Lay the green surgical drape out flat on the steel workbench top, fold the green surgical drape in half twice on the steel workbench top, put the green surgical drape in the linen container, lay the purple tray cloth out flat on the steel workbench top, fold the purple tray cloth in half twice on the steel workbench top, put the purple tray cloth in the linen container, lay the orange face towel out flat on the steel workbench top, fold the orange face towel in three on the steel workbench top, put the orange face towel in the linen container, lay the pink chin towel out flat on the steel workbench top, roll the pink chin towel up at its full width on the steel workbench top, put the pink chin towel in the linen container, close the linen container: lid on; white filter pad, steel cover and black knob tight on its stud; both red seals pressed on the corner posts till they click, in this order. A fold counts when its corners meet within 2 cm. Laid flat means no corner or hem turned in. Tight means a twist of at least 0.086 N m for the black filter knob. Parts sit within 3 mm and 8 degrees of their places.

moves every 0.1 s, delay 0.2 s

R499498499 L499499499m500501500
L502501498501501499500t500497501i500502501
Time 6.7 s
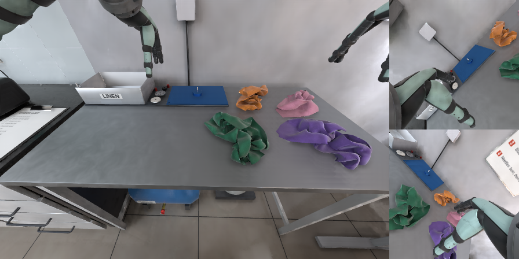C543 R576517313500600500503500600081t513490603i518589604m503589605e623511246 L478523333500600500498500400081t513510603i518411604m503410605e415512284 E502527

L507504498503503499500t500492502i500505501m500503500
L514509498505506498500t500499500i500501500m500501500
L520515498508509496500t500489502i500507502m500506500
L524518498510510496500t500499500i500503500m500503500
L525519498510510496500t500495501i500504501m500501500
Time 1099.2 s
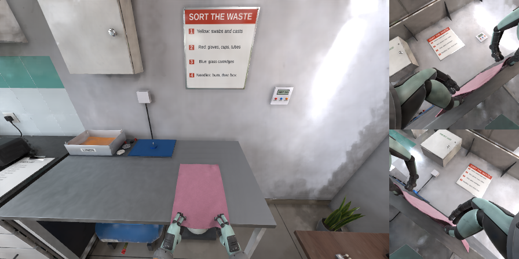C529 R526643317471561574499423563014t513526604i518553605m503553605e578629208 L490644316532562572495577436014t513474604i518448605m503446605e414627231 E501527

Rt500505500i500495500m500494500 Lt500497501i500503501
Rt500505500i500495500m500494500 Lm500503501
Rt500504500i500495500m500495500 Lt500497500i500504500m500504500
Rt500504500i500495500m500494500 Lt500495500i500506500m500504500
Rt500505500i500495500m500494500 L501499499t500495500i500506500m500505500
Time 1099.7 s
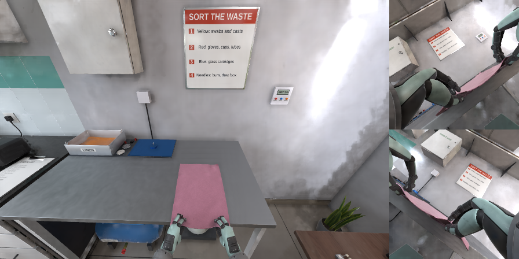C529 R526643317471561574499423563004t513531605i518548605m503546606e578629208 L490644316532562572495577436007t513470605i518451606m503450605e414627230 E501527

Rt500505500i500494499m500494499 Lt500496500i500506499m500504500
Rt500507499i500493498m501495499 L500499500t500494500i500507498m500505500
Rt500507498i500495498m501496498 Lt500493499m500505500
Rt501514495i499491497m501493497 Lt500493499m500505500
Rt502521492i498487495m501491495 Lt500497498i499502499m500506499
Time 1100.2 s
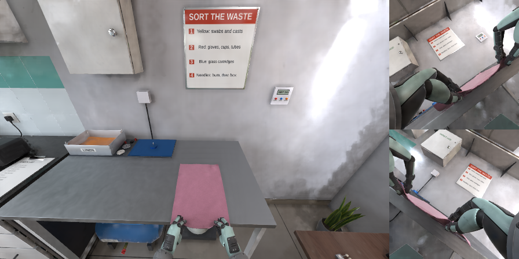C529 R526643317471561574499423563000t513532606i518544606m503542607e578629208 L490644316532562572495577436000t513467606i519456606m503456606e414627230 E501527

Rt502522491i498485494m501490495 Lt501488497i498506498m500503498
Lt501481494i498511496m501505497
Lt502475491i498514494m501506496
Li498515494
Rt502523491 Lt502475491i497515494m500508496
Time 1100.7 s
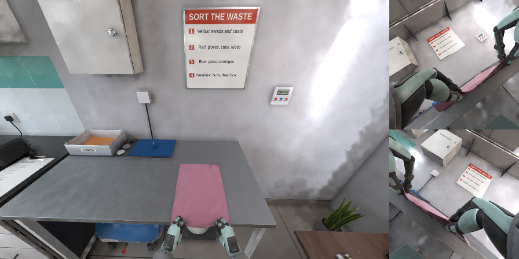C529 R526643317471561574499423563000t512532606i516541605m505542607e578629208 L490644316532562572495577436000t512466606i518457606m503457606e414627230 E501527

Lm500509496
Lt503475490m501509496
Lt503474490i495513494
Lm502509496
hold
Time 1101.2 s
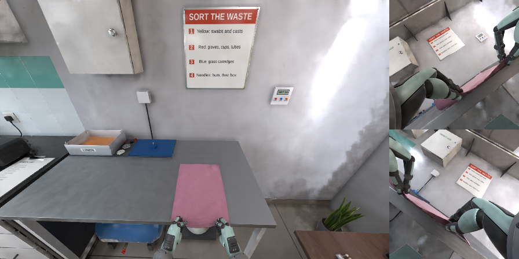C529 R526643317471561574499423563000t512532606i516541605m505542607e578629208 L490644316532562572495577436000t512466606i521459605m503458606e414627230 E501527

R500499501
hold
Li497515493
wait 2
R501497500497501500500 L500498501498499500500
R501496501493501500500 L499496502494499501500
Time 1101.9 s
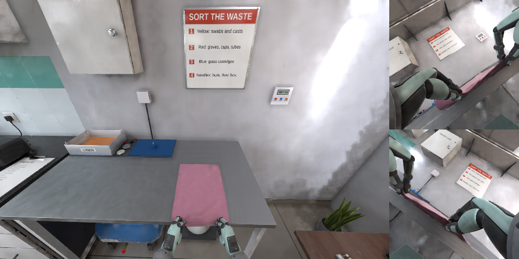C529 R526644317471561574499423563000t512532606i516541605m505542607e578629208 L490644316532562572495577436000t511466606i519458605m502459606e414627230 E501527

R500494503489501499500 L499495503489499501500
R500494505486501498500 L500494504486499501500
R501494506484502498500 L501493505484499501500
R501494505483502499500 L500493506484499501500
R499494505483501499500 L499494505484499502500
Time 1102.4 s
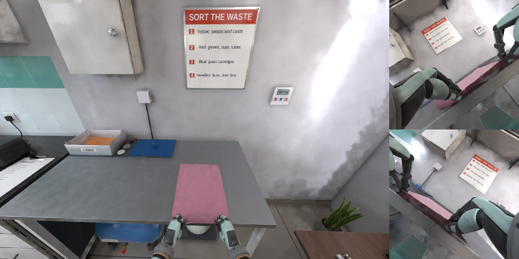C529 R526642318474572564499433574000t513532606i516541605m505542607e583629214 L490643317530572563496567425000t511466606i519458605m502459606e415627232 E501527

R499494505483501498500 L500494505483499502500
R500494505483502499500 L500494505483499501500e508501520
R501494505483501500500 L500495505484499501500
R501494505483501500500 L500495506484499501500
R500494505484501500500 L500494506483499501500
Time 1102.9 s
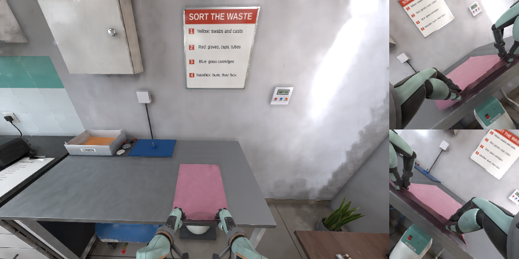C529 R527641320477589539501460592000t513533605i516541605m505542607e584630227 L490641319527589538496540408000t511465606i519458605m502458607e418628240 E501527

R500495506484501500500 L500495505483499501500
R501496506483501499500e485500528 L500495505484499501500
R501497506483501499500e492497532 L500496506484499500500
R501498506483501500500e495495532 L500498506483499500500e519498520
R501498506483500500500e495493531 L500499506483499501500e513494524
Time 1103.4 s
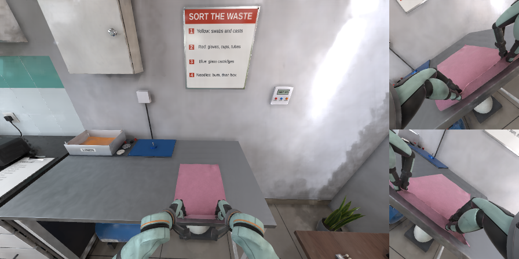C529 R527639323478597507502493600000t513533605i516541605m505542607e574631243 L490639322526596506498507400000t511465606i519458605m502458607e430629251 E501527

R501498507484500500500e496491530 L500498507484500501500e507491528
R500499507484500500500e498490530 L500499507484500501500e503489529
R500500506484500500500e500489529 L499500506485500501500e501488527
R501499505488500500500e502490523 L499499505488500501500e502491520
R500499503492500500500e503492516 L500498503492500500500e504494512
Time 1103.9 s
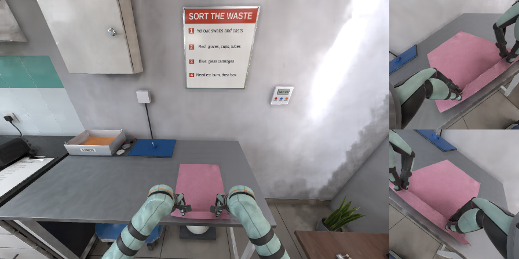C529 R527640326477595479502522598000t513533605i516541605m505542607e572627256 L490639325525594478498478402000t510465606i519458605m501458607e433625262 E501527

R500499501496500500500 L500498500496500500500
hold
hold
hold
R500500500498499500500e503497505 L500500501498500500500e498497505
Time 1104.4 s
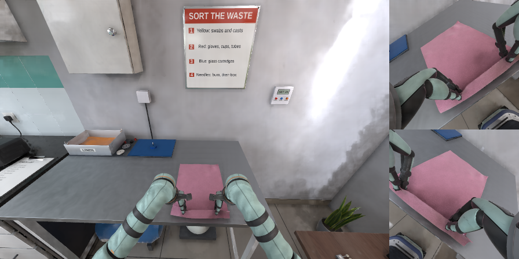C529 R527640327477592467502535594000t513533605i516541605m505542607e573624263 L490639326525591466498465406000t510465605i519458605m501458607e434623268 E501527

R501501502495498501500e507494511 L500501502495500500500e496494511
R501501504492496501500e508490517 L500501504492499500500e495490516
R500502505489494501500e504488519 L500502505489499500500e499489517
R500502505488494501500 L499503504488500501500
R500502504488494501500 L499503503489500501500
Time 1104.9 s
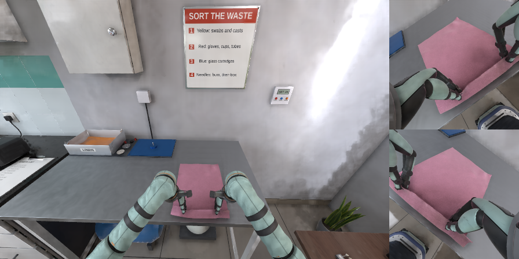C529 R527641328479588457498543590000t513533605i516541605m505542607e576620270 L490640327525587458499456410000t510465605i519458605m501458607e433619274 E501527

R500502502491496501500 L499501503491500500500
R500501501494497501500 L500500502494500500500
R500499500497498500500 L500499500
hold
L499499499500500500500
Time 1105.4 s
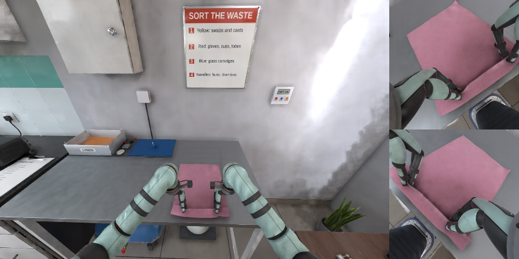C529 R527643329481579441490558581000t513533605i516542605m505542607e574616275 L490642328525579444499442419000t511464605i519458605m501458607e435616278 E501527

hold
L500498499
hold
R500498499503500500500 L500498499503500500500
R500498499506501501500t502521491 L499498499506500500500i497514493
R501498499510501501500t501516493i500492496m499493495 L499499499510500500500t504482494i498510496m502506496
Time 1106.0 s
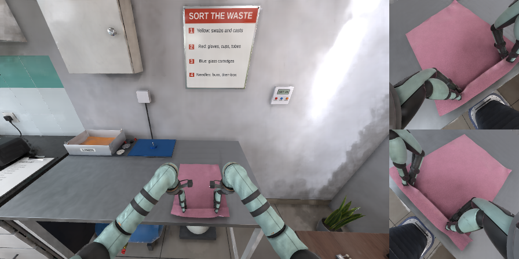C529 R527643330482579441490558581000t513533605i516542605m505542607e574616275 L490642329525579444499442418000t511464605i519458605m501458607e435616278 E501527

R501498500514501501500t500508497i501497499m499498497 L500499499514500500500t503490497i498506498m502504497
R501499500516501502500t500499499i501507501m499505498 L500498499516500500500t502503499i499494500m501496498
R501499500516502502500t500503499i501503500m499502498 L499498500516500500500t502499499i499500500m502502498
R501499500515502501500t499499499i501511501m499506499 L499499500516500499500t502503498i499496499m502497498
R500499500515502501500t499502499i501508500m500502500 L500500501516500499500t502499499i499499499m501500499
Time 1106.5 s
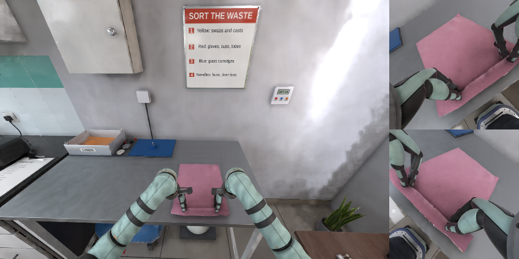C529 R527643331479589459490540591000t513531605i517542605m504544606e576620268 L490642329525589461499460408000t511465606i518457606m502456607e432619273 E501527

R500500501516503501500t499498499i501511499m500504500 L500500502515500500500t502505498i499491499m501494499
R501500501516504501500t500498500i500501499m500501500 L500500501515500500500t502503499i500495498m500497500
R501500501516504502500t500496500i500500499m500503500 L499500501516500499500t501506499i500493498m500495500
R501500500515503501500t500496500i499499500m500503500 L499500500516500499500t500504500i500497500m499496500
R501500499515504500500 L499500500515500500500t499503501
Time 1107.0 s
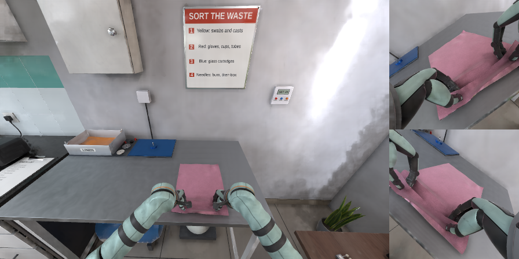C529 R527643333475596491496508600008t512530604i518552605m503549605e581625256 L490643332525596492499492400006t514470603i517450604m504452605e426623264 E501527

R501500499515504500500m500502500 L499500500513501500500i500496501m499500500
R500500499512503501500 L499499499510501499500t500494499i500501500m500503500
R500500499508502501500 L499499499507500499500t501487496i500505499m500506499
Lt500501500i500500501m500499500
L500499499i500500501m500497501
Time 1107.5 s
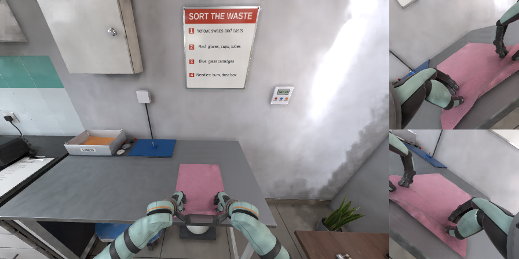C529 R528643334474595516501484599013t512527604i517552605m503552605e583627248 L489643333526596513498514401012t513472604i517446605m503449605e421624259 E501527

hold
hold
R500496499502500500500 L500497500501500500500
R500494500505500500500t500499500i500501500m500501500 L499495501502500500500t500501501m500499500
R500493500508500499500 L499493501503500500500
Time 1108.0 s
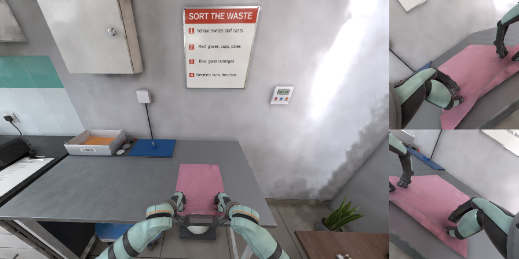C529 R528643334474595519502481598013t512527604i517552605m503552605e583628247 L489643333526595516498517402012t513473604i517448605m503449605e421624258 E501527

R500492499508500499500t500497500i500503500m500502500 L498493500t500503500i500498500m500497500
R500494498502500500500m500502500 L497495497499500500500
R500496497494500501500t500497500i500503500m500503500 L497496495495500500500t500502500
R499497495488501501500t501497500i500503500m500503500 L498497491492500500500t500503500i500497500m500497500
R499498492486500500500m500503500 L498498487490500501500
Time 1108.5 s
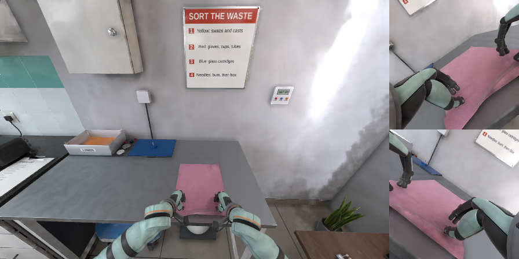C529 R528640334474593526502474596018t512524604i517554605m503554605e584628246 L488641333526595517498518402017t513475604i517446605m503446605e420624259 E501527

R499499490488500500500t500495500i500505500m500505500 L497499485491500501500t500505500i500494500m500495500
R499500488491500500500t500497500i500502500m500502500 L497500485494500500500t500502500i500498500m500498500
R499501489494500500500t500493500i500506500m500506500 L498501487496500500500t500507500i500493500m500494500
R500503491496500500500 L498502490497500500500m500495500
R500503495496500500500 L499503494497500500500m500495500
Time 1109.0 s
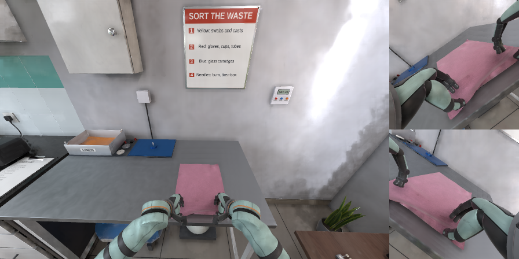C529 R527641329474596506503494600027t513520604i517559605m503559605e579629247 L487641326526597503498504400025t513479604i517441605m503441606e422625256 E501527

R500503499496500500500i500502500 L500503498497500500500
R500503501496500500500 L500503500497500500500
R500503501496500500500 L500502500497500500500
R500502500497500500500 L500501499
L500501499499500501500
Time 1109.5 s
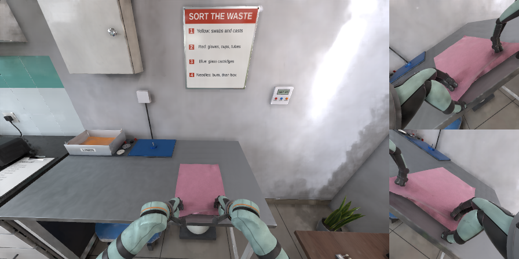C529 R527643328474596500503501600036t513515604i517564605m503564605e578629248 L487643324526597498498499400036t512485604i517436605m503436606e422626256 E501527

R500500498499500500500
Rm500501501 L500501499
hold
hold
R500501498 L500501498
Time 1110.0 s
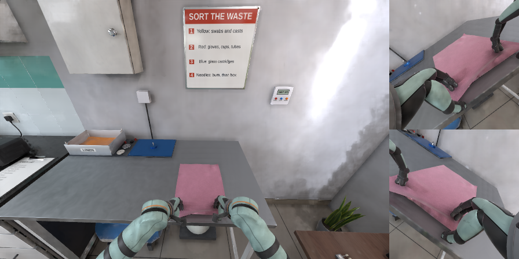C529 R527644328474596497503504600036t513515604i517564605m504563605e577629249 L487643324525597497498497400036t512485604i517436605m503437605e423625256 E501527

R500501497 L500501496m500499501
R500501494m500501501 L500501493
R500501490500500500500m500501501 L500500491500500500500
R500500487501500500500 L500500489
R499500485 L500501488500500499500
R499501485501500500500 L500501487501500499500
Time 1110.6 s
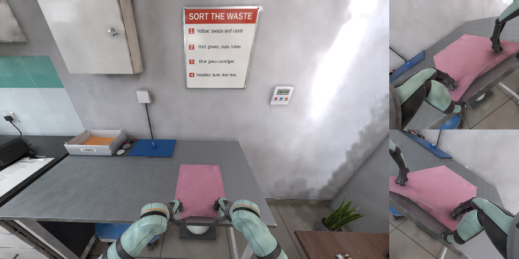C529 R527644325474596498503503600037t513515604i517564605m504564605e578629247 L487643321525597497498497400036t512485604i517436605m504436605e422626255 E501527

R500501484 L500501487
R500500485 L500501488
R500501487500500500500 L500501490500500500500
R500501490501500500500 L500501492501500500500
R500501493503500500500m499500500 L500501494503500500500
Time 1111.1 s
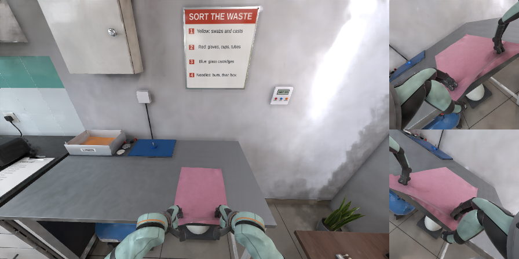C529 R527644318474597499503501600037t513515604i517564605m504565605e579630240 L486643316526597499498499400036t512485604i517436605m504436605e421627250 E501527

R500502495508499500500m499499500 L499502496508500500500m500501500e489498493
R500503496513499500500 L500503496513501500500
R500504496515499500500 L500504496515501499500
R500505496516499500500e518495482 L500505496515501499500
R500505497516499500500 L499505496516501499500
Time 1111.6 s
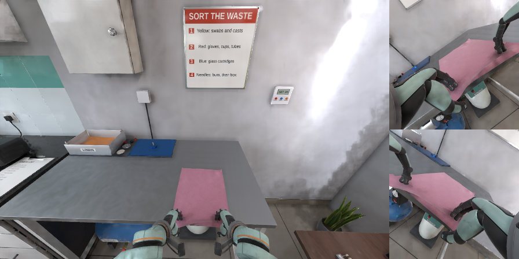C529 R527645315474595517502483599037t513515604i517564605m503564605e585630231 L486645314526595516498517402036t513485604i517436605m504436605e415626243 E501527

R501506497516499500500 L499506497516501499500
R501506497516499501500 L500506498516502499500
R500506498516499501500m500499501 L500505498516502499500
R500506499516499500500m500498501 L500505499516501499500e496499486
R500505500516499500500 L500505500516501498500m499502501
